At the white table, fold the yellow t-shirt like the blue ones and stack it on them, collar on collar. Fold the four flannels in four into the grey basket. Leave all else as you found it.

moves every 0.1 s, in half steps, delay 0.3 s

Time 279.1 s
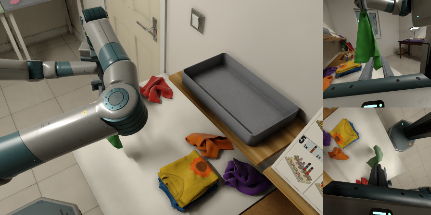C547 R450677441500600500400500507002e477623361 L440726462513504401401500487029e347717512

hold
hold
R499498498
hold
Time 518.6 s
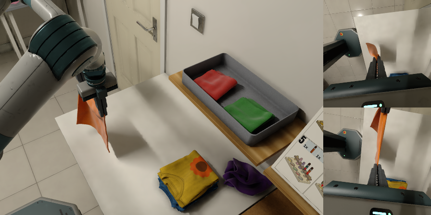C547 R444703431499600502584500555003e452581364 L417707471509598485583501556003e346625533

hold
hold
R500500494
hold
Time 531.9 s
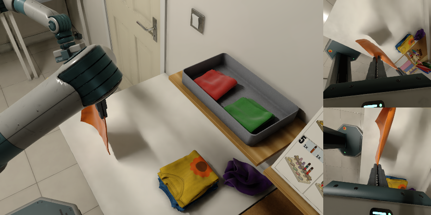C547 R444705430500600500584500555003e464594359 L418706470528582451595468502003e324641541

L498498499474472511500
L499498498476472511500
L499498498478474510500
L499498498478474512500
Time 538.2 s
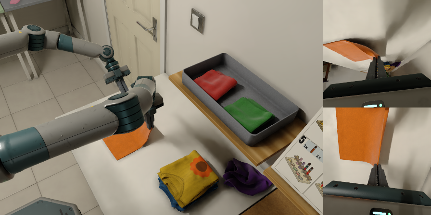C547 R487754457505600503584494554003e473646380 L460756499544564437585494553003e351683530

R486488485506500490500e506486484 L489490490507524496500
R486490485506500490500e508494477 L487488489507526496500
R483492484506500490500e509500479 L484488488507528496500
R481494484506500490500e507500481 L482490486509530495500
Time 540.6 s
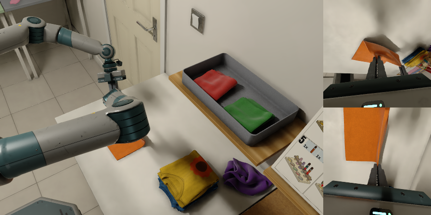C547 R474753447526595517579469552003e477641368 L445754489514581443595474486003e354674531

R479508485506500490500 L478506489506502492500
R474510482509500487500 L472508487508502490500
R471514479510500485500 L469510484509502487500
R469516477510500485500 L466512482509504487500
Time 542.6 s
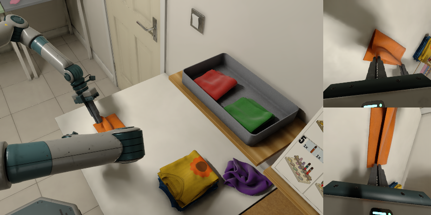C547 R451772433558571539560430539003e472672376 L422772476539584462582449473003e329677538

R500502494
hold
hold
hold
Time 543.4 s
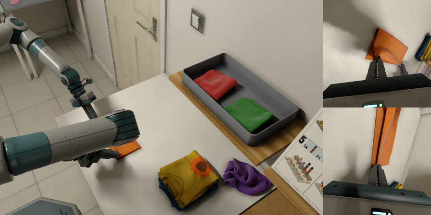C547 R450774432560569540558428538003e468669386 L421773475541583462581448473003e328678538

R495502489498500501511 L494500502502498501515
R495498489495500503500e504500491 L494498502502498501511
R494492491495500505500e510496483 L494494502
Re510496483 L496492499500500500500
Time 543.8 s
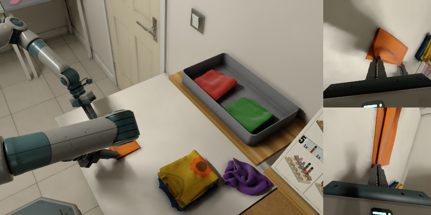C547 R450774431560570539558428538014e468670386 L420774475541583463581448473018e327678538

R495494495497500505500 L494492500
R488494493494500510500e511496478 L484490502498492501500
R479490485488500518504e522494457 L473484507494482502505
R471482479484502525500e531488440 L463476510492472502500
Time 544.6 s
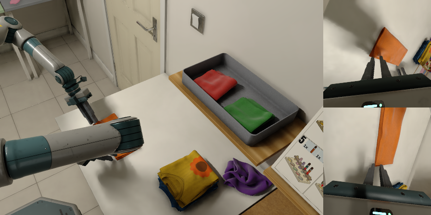C547 R445771428549581531568442544019e473668376 L414770477544583466585449486019e318678539

R487468491487500520504e513454480 L477468508499472513503
R488460493485500523500 L473462509502468514500
R486456493485498523503 L472456510502466516500
R488452495485494523500 L468450511503462518500
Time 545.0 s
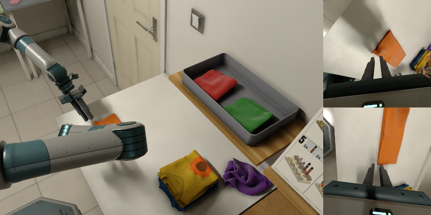C547 R442766426537590523575456549023e477663370 L410765479544585473589455502022e313677539

R489450499487486520503 L466446513503462518504
R493448506488478516500 L464442514505460519500
R493446512491474513503e498430494 L463438516508460521500
R494448516492472510500e496430499 L463438516508462521500e519464507
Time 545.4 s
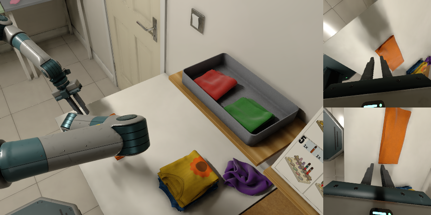C547 R440758426525595517578470556029e478652367 L404756482540590483591463521026e310674540

R496450518492472508500 L463436518508464521503
R499454519492472508500 L465440518507466519500
R499460521494474508504 L467442515507470519500
R501464518494478508500 L473450514504474515500
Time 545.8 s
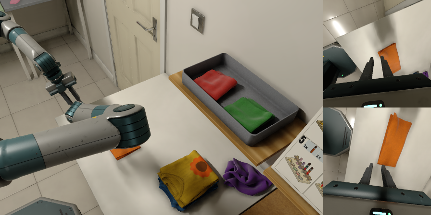C547 R439751428517597515570477567032e478640366 L399748485534594494588471537029e312669541

R500470516495482505500 L476456511504478514500
R500480508 L485470506503484510500
hold
hold
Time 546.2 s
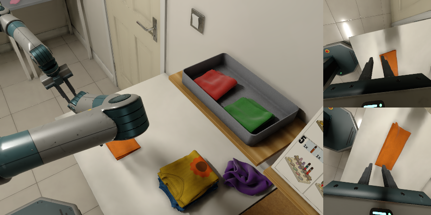C547 R440744432511598513561482577036e477633366 L394739487525597501583477551029e314664542

R499498498
hold
hold
R500498506498492501500
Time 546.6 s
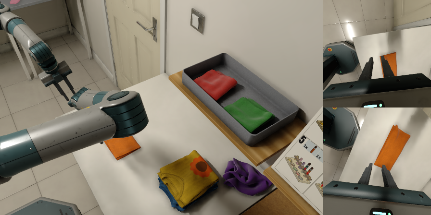C547 R440743433511599513560483578036e477632366 L393737488523597503582479554029e315663542

R500500515498484501505
R500500523496478499500
R499502527496474499500
R500504531494470500500e487496535
R501506535494468500500e485496537
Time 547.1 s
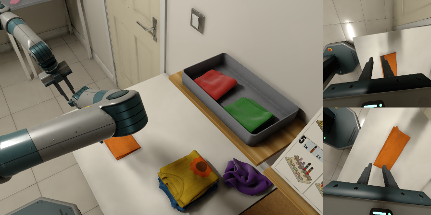C547 R440744435509599512553485584041e476632368 L393737488523597503582479554029e315663542

R502508537494464500500
R502510537494462500500
R502514537492460500500
R502518539492458500505
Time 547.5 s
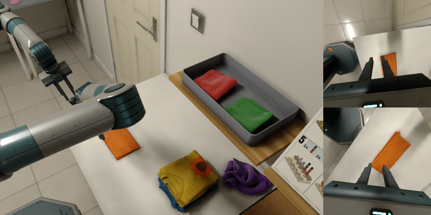C547 R440745442507599510536488593041e474631374 L393737488523597503582479554029e315663542

R502522539491456498500
R505524540491454498504
R504524538491454498500
R506526538492454500500
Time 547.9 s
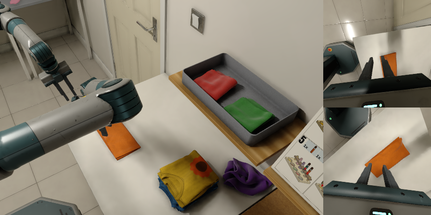C547 R441748448506600506512493599046e471634380 L393737488523597503582479553029e315663542

R504528536492454500500
R505530534494452500500e481532538
R503536534494454502500
R507540533497454503500
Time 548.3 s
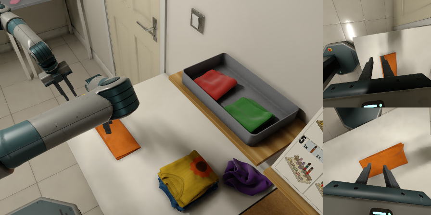C547 R442752454505600503489498599045e469639387 L393737488523597503582479554029e315663542

R505546534499456504500
R506550529499458504500
R504554524499462504500
R502556516499466504500
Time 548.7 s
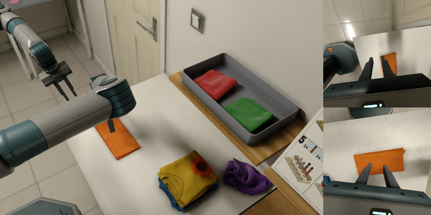C547 R442759460502600500463501593045e466646392 L393737488523597503582479553029e315663542

R500556508501474502500
R499556502
R499552498502492499500
R499548498
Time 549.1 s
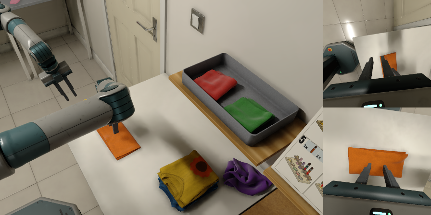C547 R443768464500600500445500583045e464655395 L393737488523597503582479553029e315663542

R499534498
hold
hold
hold
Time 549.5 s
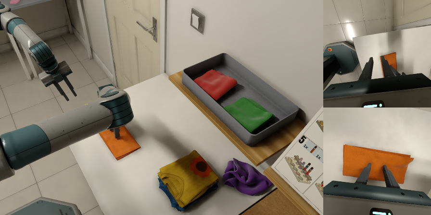C547 R443777464500600500442500581045e463662396 L393737488523597503582479553029e315663542

R499500496
hold
R499502496
hold
R499504496
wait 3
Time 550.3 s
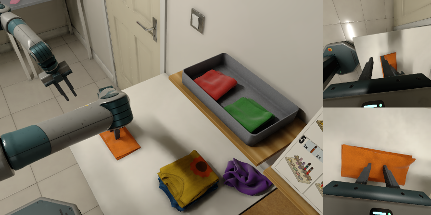C547 R443778464500600500442500581045e463662396 L393737488523597503582479554029e315663542

R499504496500500500490
R499504496500500500490
hold
R499502496500500500503
R499504496500500500494
hold
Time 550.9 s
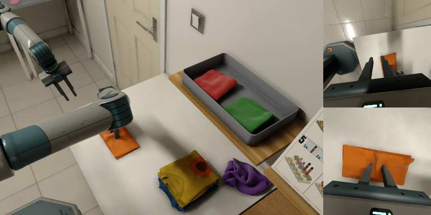C547 R443778464500600500442500581035e463662396 L393737488523597503582479553029e315663542

hold
hold
R499502498500500500491
R499504498
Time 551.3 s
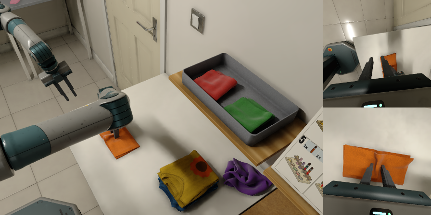C547 R443778464500600500442500581030e463662396 L393737488523597503582479553029e315663542

R499504498500500500493
hold
R499502496500500500492
R499504496500500500492 L499498498
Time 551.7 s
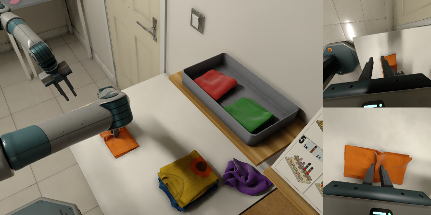C547 R443778464500600500442500581015e463662396 L393737488523597503582479553029e315663542

R499504496500500500495
R499504496500500500495
R499504496500500500495
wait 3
R501490496
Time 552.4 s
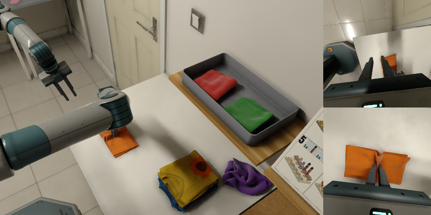C547 R443778464500600500442500581010e463662396 L393737488523597503582479553029e315663542

R500478494
R502464493498502501500
R500456494
R501446496
R499440496
R501434496
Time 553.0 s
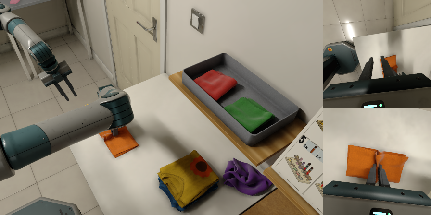C547 R443773464500600500442500582009e464659395 L393737488523597503582479553029e315663542

R501430496
R501428496
R501426496
R501428496
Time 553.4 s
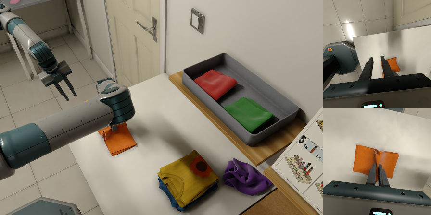C547 R443762463500600500442500582009e465652394 L393737488523597503582479553029e315663542

R499428496e502450491
R501430496
R501434496
R501438498
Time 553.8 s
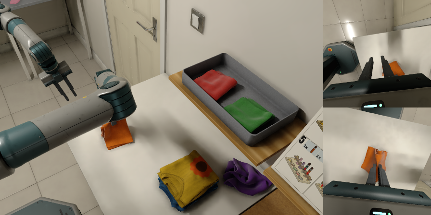C547 R444750463500600500442500582009e467644391 L393737488523597503582479553029e315663542

R499444498
R499450498
R499460496
R499472496
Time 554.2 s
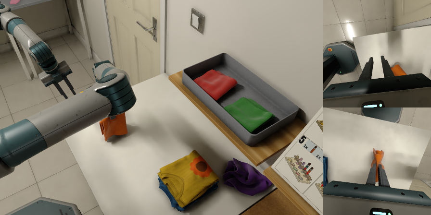C547 R444740463500600500442500582009e467637390 L393737488523597503582479554029e315663542

hold
hold
hold
hold
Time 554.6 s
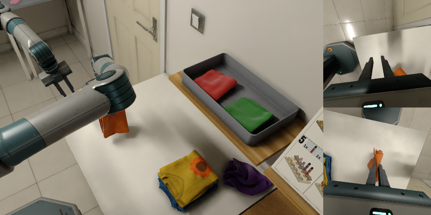C547 R444736463500600499442500582009e467634389 L393737488523597503582479553029e315663542

hold
hold
hold
R499494498 L499494496
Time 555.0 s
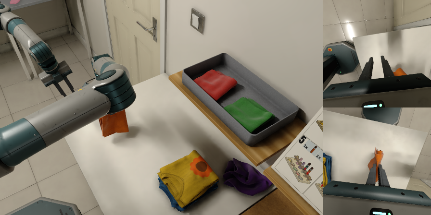C547 R444736463500600499442500582009e467634389 L393737488523597503582479554029e315663542

R499486498e499490504 L499484498e500488500
R499472498e499474504 L499470498e500474500
R499456496e499458504 L499456498e500458500
R499442496e499448502 L499444496e502446499
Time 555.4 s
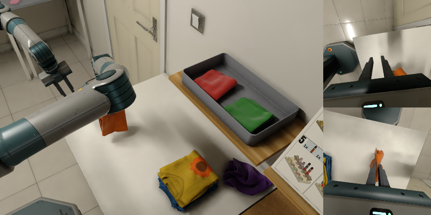C547 R444736463500600499442500582009e467633389 L393737488523597503582479553029e315663542

R499430496e500440500 L499430496e502436501
R499426496e500438500 L499426496e502434501
R499432496e500442500 L499430496e500438500
R499436498e499444502 L499436496e500440500
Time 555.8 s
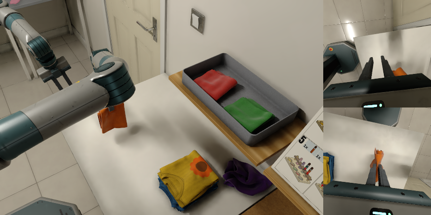C547 R444726463500600499442500582009e467625389 L393727488523597503582479553029e315655542

R499440498e499446502 L499440496e502442499
R499440498e499448502 L499442498e502444499
R499442496e501450502 L499444498e502448499
R499444496e501452502 L499444496e502448499
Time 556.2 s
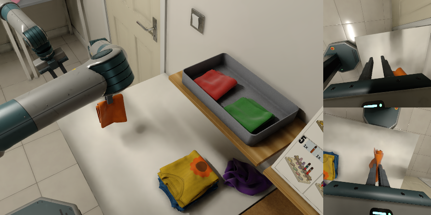C547 R444715463500600499442500582009e467614389 L393716488523597503582479554029e315644542

R499442496e501448502 L499442496e502444499
R499440496e499448502 L499440496e502442499
R499446498e499452502 L499446496e502448499
R499448496e499456502 L499448496e500452500
